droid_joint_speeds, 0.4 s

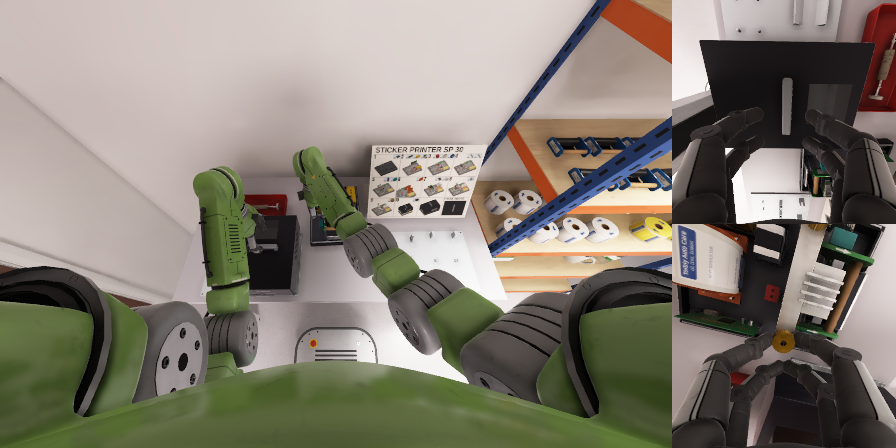R joints -30 33 20 43 140 118 -30, 564 76 113, 0 0 -100, -94 -33 0, 19, tips 18 -18 146, 18 17 147, -18 5 146, -18 -7 146. L joints 10 -38 82 71 116 152 -73, 408 253 197, 0 0 -100, 100 0 0, 46, tips 18 31 147, 18 -31 147, -18 -31 146, -18 31 147. Torso joints 847. Base. Head 0 60. Camera 100 2 827, 50 0 -87, 0 -100 0

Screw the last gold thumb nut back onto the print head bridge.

[0.01, 0.10, -0.12, 0.00, 0.02, -0.02, 0.71, 0.96, 0.000, 0.000, 0.000, 0.000, 0.000, 0.000, 0.000, 0.000, 0.000, 0.000, 0.000, 0.000, 0.00, 0.00, 0.00, 0.00, 0.00, 0.00, 0.00, 0.63, 0.000, 0.000, 0.000, 0.000, 0.000, 0.000, 0.000, 0.000, 0.000, 0.000, 0.000, 0.000, 0.000, 0.000, 0.000, 0.000, 0.00, 0.00]
